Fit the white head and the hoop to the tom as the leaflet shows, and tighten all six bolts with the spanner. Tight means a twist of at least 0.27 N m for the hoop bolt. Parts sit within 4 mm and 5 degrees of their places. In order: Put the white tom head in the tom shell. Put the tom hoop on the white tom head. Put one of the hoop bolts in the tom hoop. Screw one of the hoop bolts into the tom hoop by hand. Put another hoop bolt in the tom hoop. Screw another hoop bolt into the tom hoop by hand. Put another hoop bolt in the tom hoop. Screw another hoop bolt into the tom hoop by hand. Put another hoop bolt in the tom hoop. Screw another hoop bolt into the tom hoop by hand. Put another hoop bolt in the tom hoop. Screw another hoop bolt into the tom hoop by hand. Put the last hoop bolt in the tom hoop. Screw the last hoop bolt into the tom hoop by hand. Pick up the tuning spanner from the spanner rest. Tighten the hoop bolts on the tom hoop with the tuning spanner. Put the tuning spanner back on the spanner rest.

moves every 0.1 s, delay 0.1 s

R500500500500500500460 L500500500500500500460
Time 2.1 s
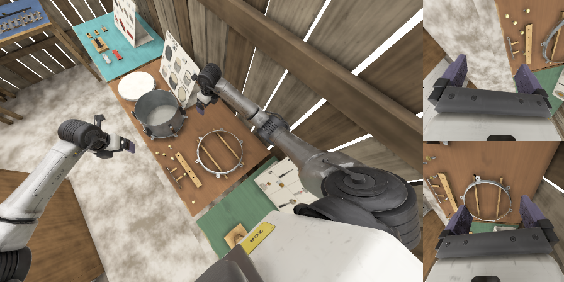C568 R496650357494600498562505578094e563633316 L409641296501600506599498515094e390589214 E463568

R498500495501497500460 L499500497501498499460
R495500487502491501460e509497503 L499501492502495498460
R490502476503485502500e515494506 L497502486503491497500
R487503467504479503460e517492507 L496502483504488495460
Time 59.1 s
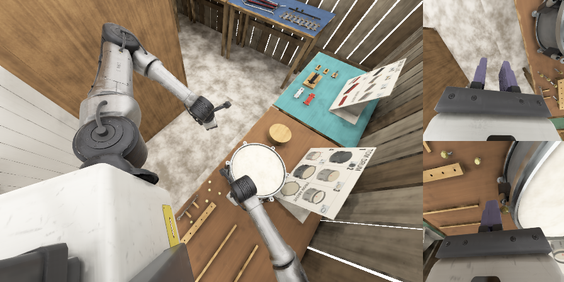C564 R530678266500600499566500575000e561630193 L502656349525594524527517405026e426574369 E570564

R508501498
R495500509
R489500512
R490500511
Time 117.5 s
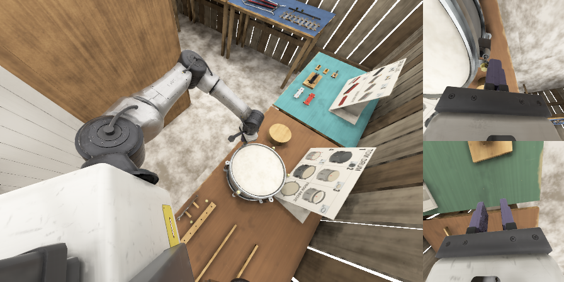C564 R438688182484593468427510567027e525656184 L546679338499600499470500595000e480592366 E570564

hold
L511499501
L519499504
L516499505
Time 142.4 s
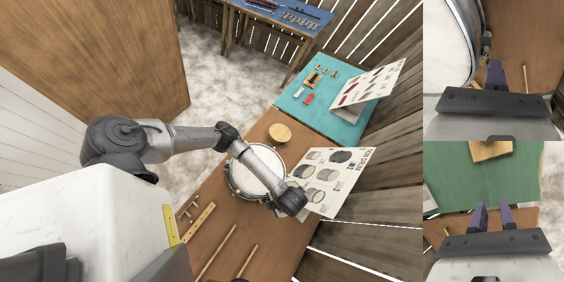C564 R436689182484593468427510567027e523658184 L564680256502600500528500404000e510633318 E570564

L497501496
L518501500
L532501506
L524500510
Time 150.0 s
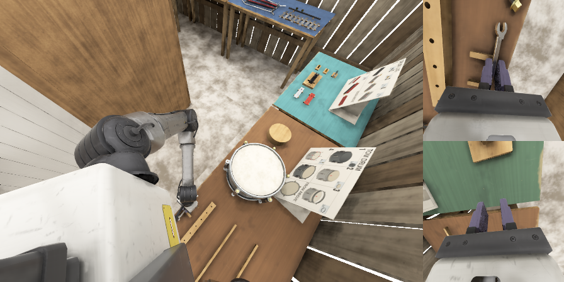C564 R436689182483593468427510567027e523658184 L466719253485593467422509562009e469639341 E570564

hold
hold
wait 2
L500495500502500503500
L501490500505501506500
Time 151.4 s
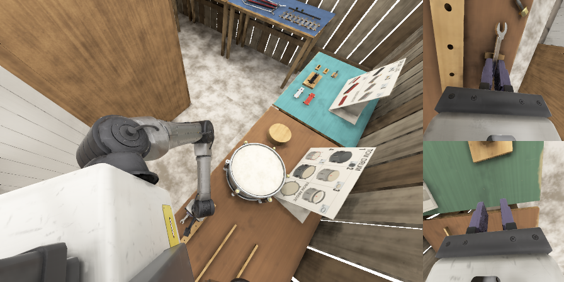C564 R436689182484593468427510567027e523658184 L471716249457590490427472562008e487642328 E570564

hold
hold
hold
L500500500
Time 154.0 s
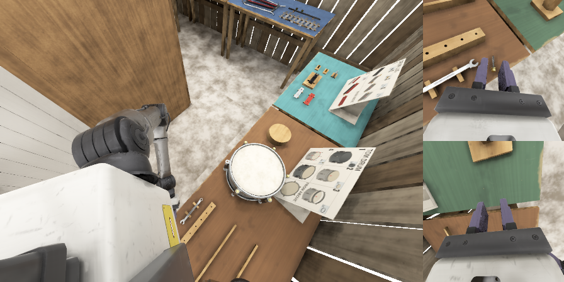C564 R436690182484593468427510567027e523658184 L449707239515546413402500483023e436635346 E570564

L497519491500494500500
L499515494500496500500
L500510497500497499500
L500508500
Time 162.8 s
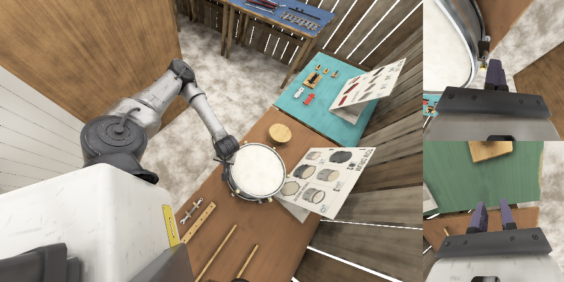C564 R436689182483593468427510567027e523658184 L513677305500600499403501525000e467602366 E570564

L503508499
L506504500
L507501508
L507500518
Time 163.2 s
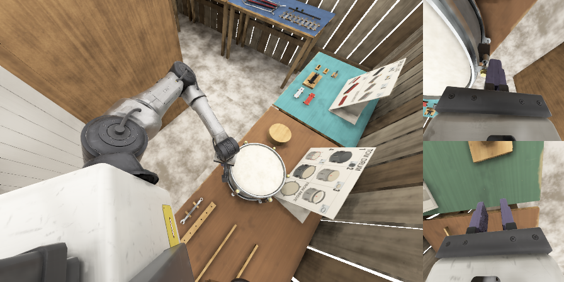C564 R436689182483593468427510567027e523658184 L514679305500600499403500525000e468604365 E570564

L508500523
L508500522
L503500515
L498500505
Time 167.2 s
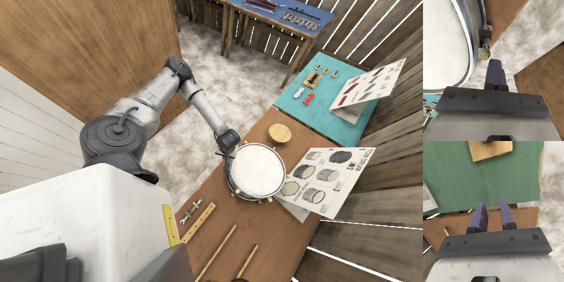C564 R436689182483593468427510567027e523658184 L515680314500600499403501525000e464600367 E570564

L497500474
L504500491
L506500508
L507500518
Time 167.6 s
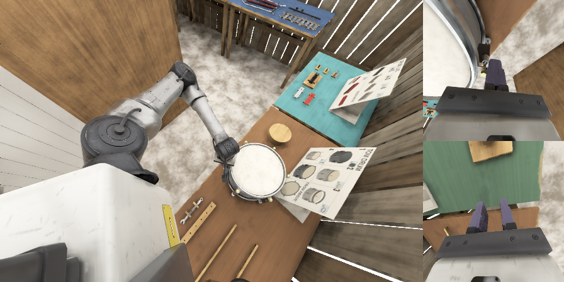C564 R436689182483593468427510567027e523658184 L514680305500600499403500525000e468604365 E570564

L509500523
L508500523
L504500516
L499499505
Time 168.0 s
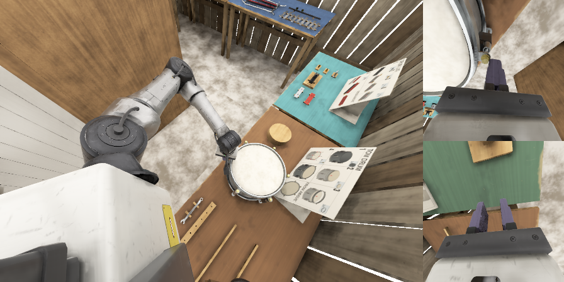C564 R436689182483593468427510567027e524658184 L516680314500600499403500525000e465601367 E570564

L492500484
L490501469
L496500475
L503500492
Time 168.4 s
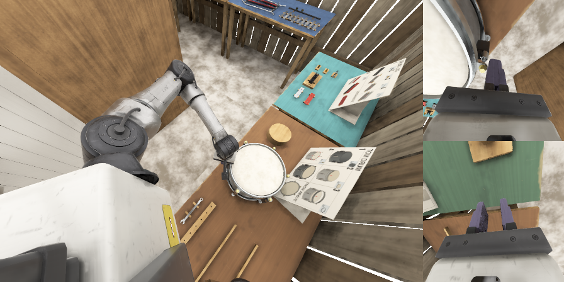C564 R436689182483593468427510567027e523658184 L514680306500600499403501525000e466603366 E570564

L506500508
L507500517
L509500523
L508500523
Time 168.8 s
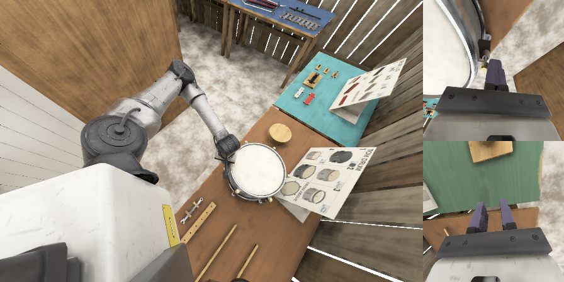C563 R437686184484593468426510567027e524654187 L515676312500600499403500525000e466599368 E570564

L504500516
L499499505
L492500484
L490500469e513510494
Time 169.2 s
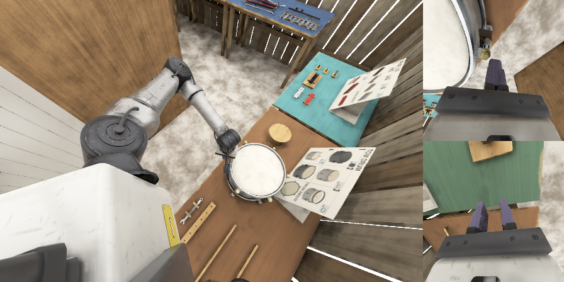C564 R436689182483593468427510567027e523658184 L516680314500600499403501525000e464601367 E570564

L496500474
L503500491
L506500508
L508500518
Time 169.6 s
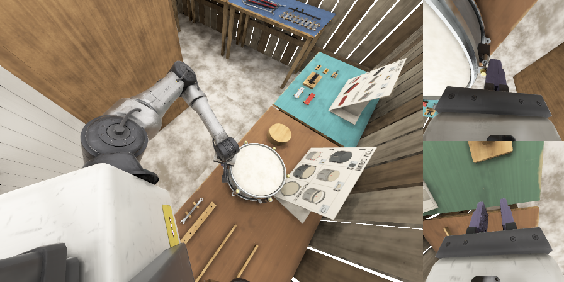C564 R436689182483593468427510567027e523658184 L514680305500600499403500525000e468604365 E570564

L509500524
L509500523
L504500516
L499499506
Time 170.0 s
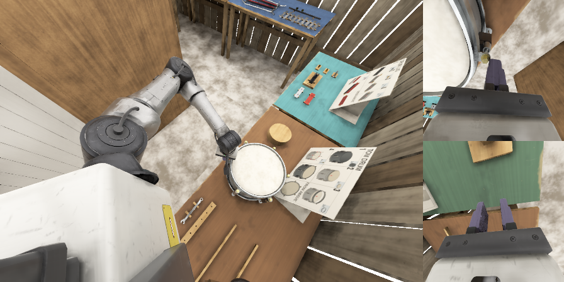C564 R436689182483593468427510567027e524658184 L516680314500600498403500526000e465601367 E570564

L492500485
L490500470
L496500475
L503500491
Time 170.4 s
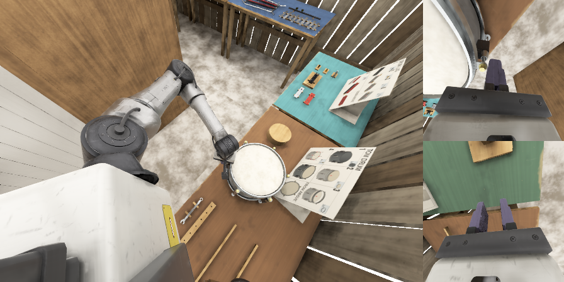C564 R436689182483593468427510567027e523658184 L514680306500600499403501525000e466603366 E570564

L506500508
L506500516
L506500515
hold
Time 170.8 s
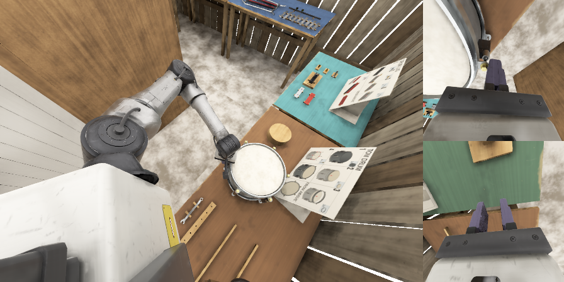C563 R437686184484593468426510567027e524654187 L515676312500600498403500525000e466599368 E570564

hold
hold
L499492502
L494484501500500500530
L487482492498502501500
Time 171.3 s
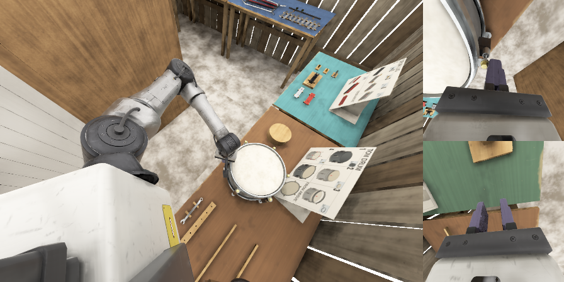C564 R436689182483593468427510567027e523658184 L515679310500600499403500525000e465602367 E570564

L481487480497505502500
L475497466495508504500e506506497
L469508456494510505500e513516492
L468517452495511504500
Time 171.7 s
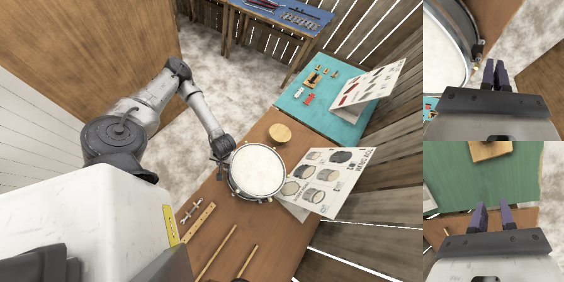C564 R436689182483593468427510567027e523658184 L507674302497600494405499532010e465601367 E570564

L468523452496510502500
L470527453498510501500
L471530454499509500500
L472532456500509498500
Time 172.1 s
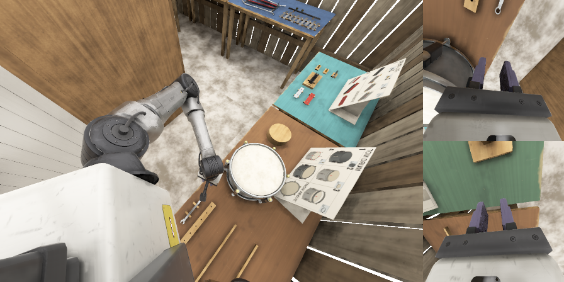C564 R436689182483593468427510567027e523658184 L494683281491599490412497547030e471615359 E570564

L472533457501509497500
L472532458503508497500
L472530460503507496500
L474526466503506496500
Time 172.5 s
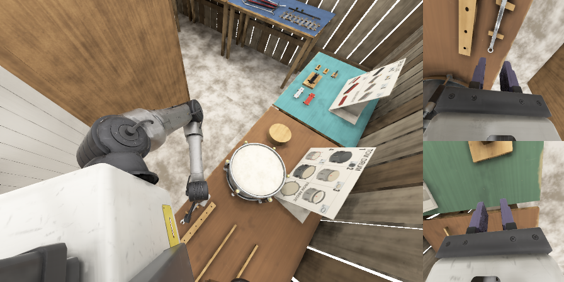C564 R436689182483593468427510567027e523658184 L482697262494600493418499558030e475634344 E570564

L478521473504505496500e503524468
L485515480503503497500e517513474
L490510486502502498500e526504480
Le519500489
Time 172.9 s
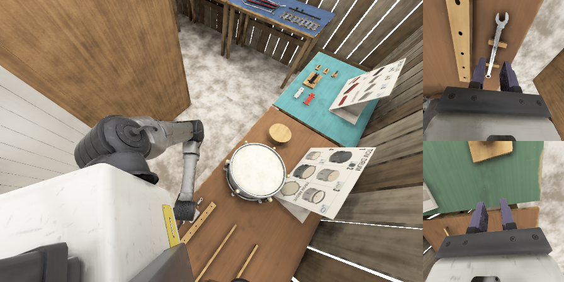C564 R436690182483593468427510567027e523658184 L472707249499600498423501564030e477645330 E570564

L499501499
hold
hold
L500509500500500500492e502500499
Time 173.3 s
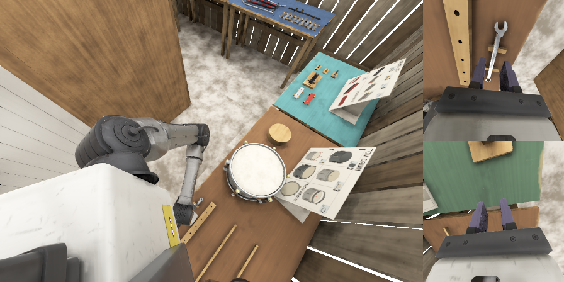C564 R436689182483593468427510567027e523658184 L471708248500600499423501564030e482645327 E570564

L500518501e505500496
L500519501500501500500e506500496
L500515500e506500496
L500512500e505500496
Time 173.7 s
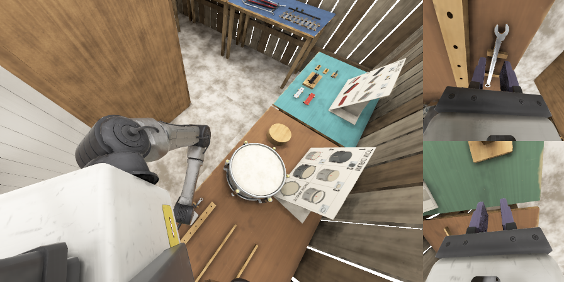C564 R436690182484593468427510567027e523658184 L471714248500600499424500565030e484646325 E570564

L500510500e504500497
L500506500
L500502500
L500501500
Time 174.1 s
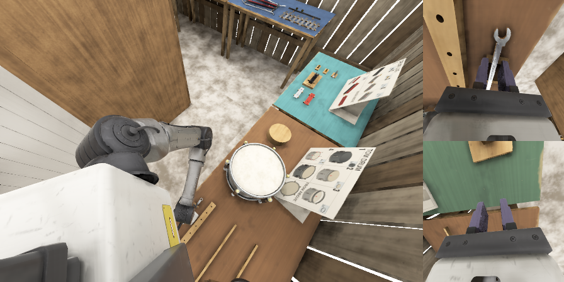C564 R436690182484593468427510567027e523658184 L471718248500600499424500565022e485646324 E570564

L500501500500500500478
hold
hold
hold
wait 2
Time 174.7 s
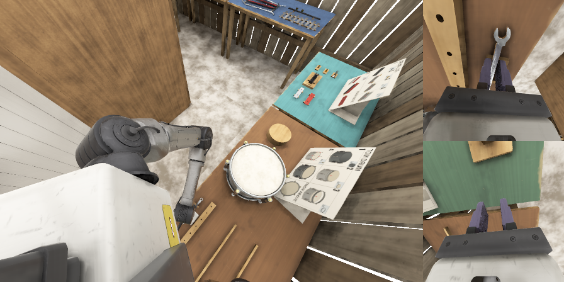C564 R436690182483593468427510567027e523658184 L471718248500600499424500565009e485646324 E570564

hold
hold
L500493500
L500485500
L502478500500499501500
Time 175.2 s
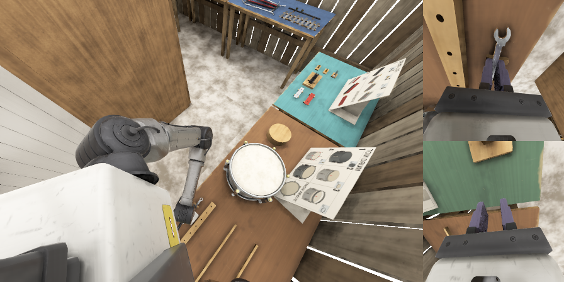C564 R436690182483593468427510567027e523658184 L471717248500600499424500565008e485645324 E570564

L504474499500496502500
L515473498499488505500
L527475497499479509500
L537475496499470512500
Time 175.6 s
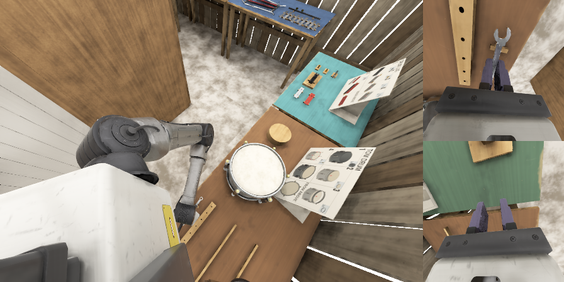C564 R436690182483593468427510567027e523658184 L474707248496600498419498558008e487643327 E570564

L542475495498465514500
L545475495498463515500
L546474494499462515500
L546474492500461513500
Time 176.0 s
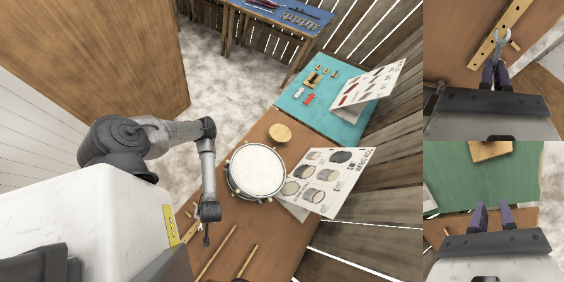C564 R436690182484593468427510567027e523658184 L491695246479597489403480513008e489639330 E570564

L546475492500461511500e509497497
L547476492502460510500
L549476492503460509500
L549477492505459508500
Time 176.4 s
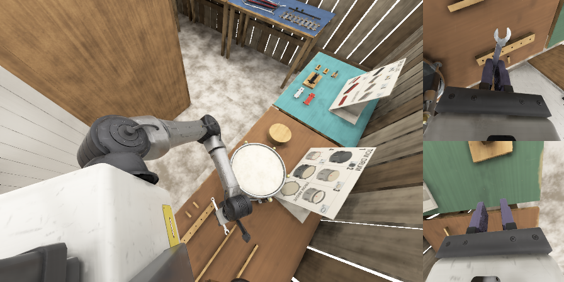C564 R436689182484593468427510567027e523658184 L511684242472593475418463457008e493638329 E570564

L549479492506458507500
L550480492507458506500
L550481493509457505500
L548484495510457505500
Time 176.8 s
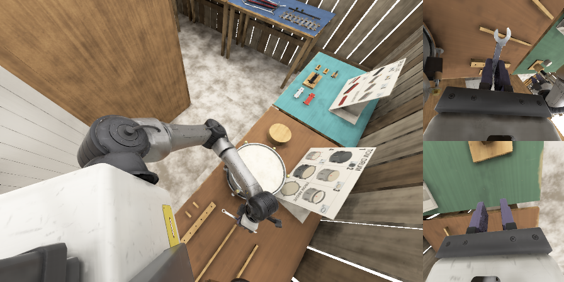C564 R436689182484593468427510567027e523658184 L533674239480592467464462415008e499638323 E570564

L544488498510456505500
L539492502510456504500
L535496505511456504500
L530500508511456504500
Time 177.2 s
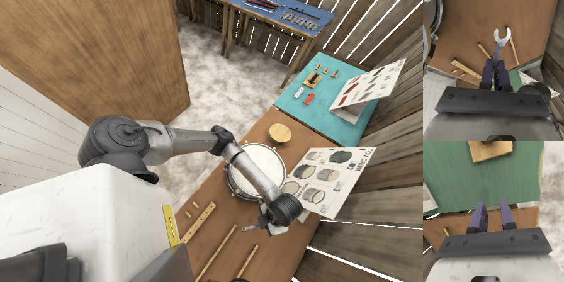C564 R436689182484593468427510567027e523658184 L552669238493596472528475407008e506637315 E570564

L526503510511456504500
L521507512511456504500
L518509514511457503500e505501489
L513510514510462503500e507495496
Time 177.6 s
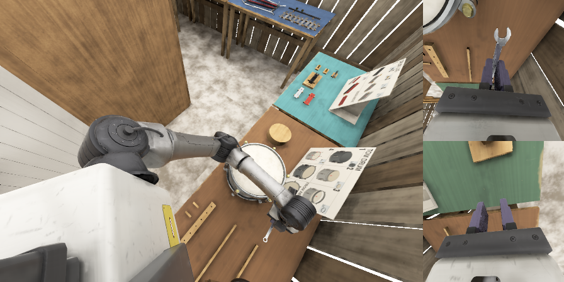C564 R436689182484593468427510567027e523658184 L565670242500599486581492442008e509638308 E570564

L510510513509468502500e510489502
L507508509507477502500e508492501
L504505506504485501500e503498498
L502502502502493500500
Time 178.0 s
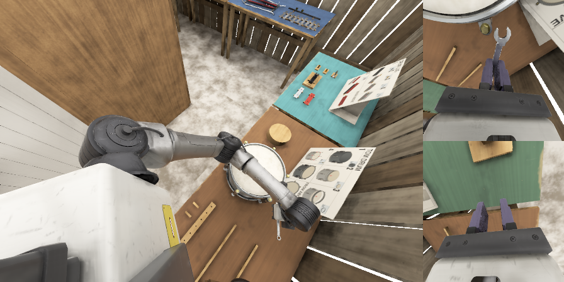C564 R436690182484593468427510567027e523658184 L570674247500600500599500486008e513635307 E570564

hold
L500500500500500500500
hold
L499500500500500502500
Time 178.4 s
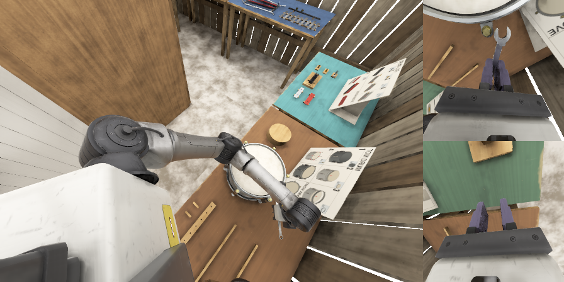C564 R436690182484593468427510567027e523658184 L570675248500600502600500493008e513635306 E570564

L497500499499501507500
L495500498498501513500e509493496
L492500497497501519500e516485497
L491499497497502521500e519481496
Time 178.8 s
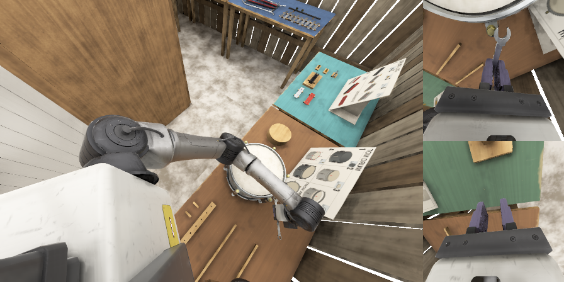C564 R436690182484593468427510567027e523658184 L568675247486599500599514492008e515634305 E570564

L493499497497502518500e516483496
L495500498498501513500e512486497
L497501499499500509500e508490498
L499502499499500505500
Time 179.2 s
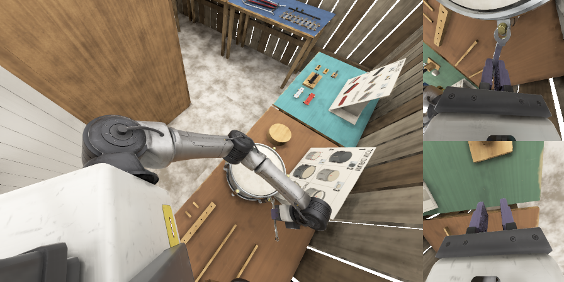C564 R436689182484593468427510567027e523658184 L565675246463593497592537489008e522627304 E570564

L500504500499500503500e504495500
L500504500e504494502
L499502500
L496501500500500498500
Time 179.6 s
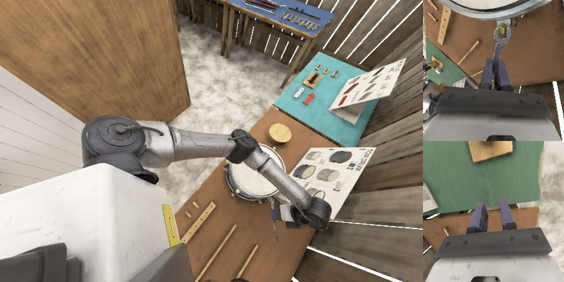C564 R436689182484593468427510567027e523658184 L565676246459591496591540488008e524624303 E570564

L496502500502500492500
L497503500503499486500
L497503499503499483500
L497504500502499482500
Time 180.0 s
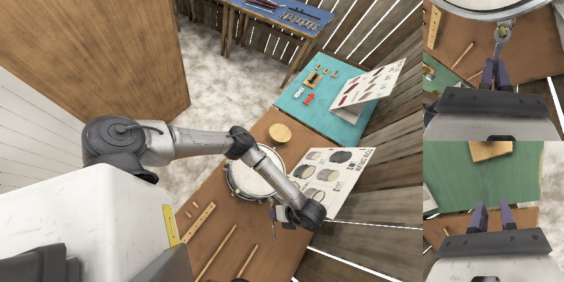C564 R436689182483593468427510567027e523658184 L564677246474596499596526489008e522625307 E570564

L498504500502499482500
L498504500502499484500
L499504500501499490500
L499503501500500497500
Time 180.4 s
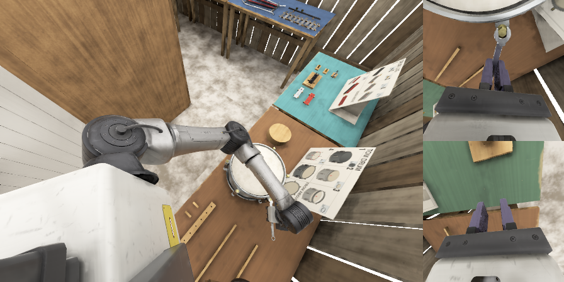C564 R436689182483593468427510567027e523658184 L564679246499600502599501489008e518626313 E570564

L496502501500505500500
L493500502500512500500
L491500502500515500500
L491500502500516501500
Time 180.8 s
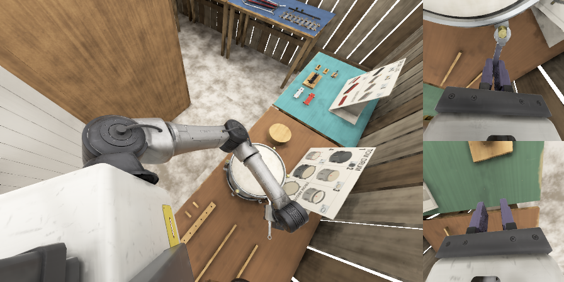C564 R436689182484593468427510567027e523658184 L562679247501600502597500477008e518626315 E570564

L491500503500516501500
L491500503500516500500
L491500504501516500500
L492500504501515500500
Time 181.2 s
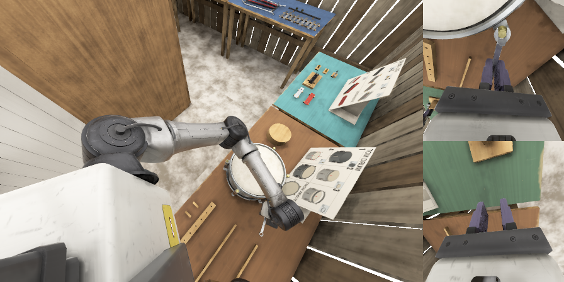C564 R436689182484593468427510567027e523658184 L559679248501600502589500455008e517624318 E570564

L494500503500510500500
hold
hold
hold
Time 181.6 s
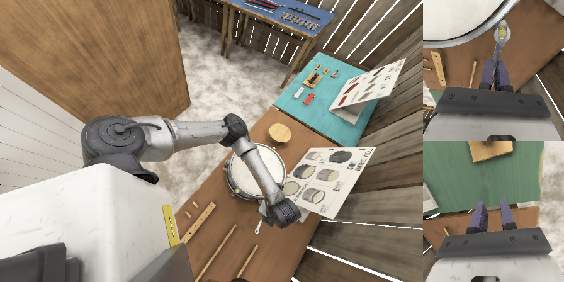C564 R436689182484593468427510567027e523658184 L558679249501600502584500446008e517623320 E570564

L501500499501496501500
L503499498501492501500
L502495498500493500500
L500491499500496500500
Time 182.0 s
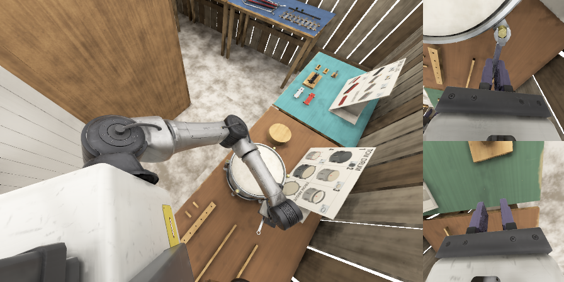C564 R436689182484593468427510567027e523658184 L558679248500600502587501451008e517624318 E570564

L497489501500499500500
L493488502500502500500
L484486505500505500500
L475484508500509500500
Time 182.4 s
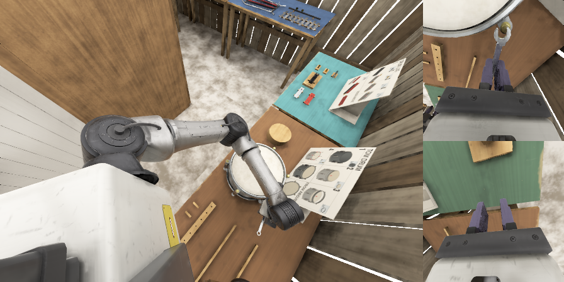C564 R436689182483593468427510567027e523658184 L556674248501600502587501451008e517623320 E570564

L466484511500512501500
L459486513500515501500
L455496515500516501500e483495525
L455507515500516501500e480499523
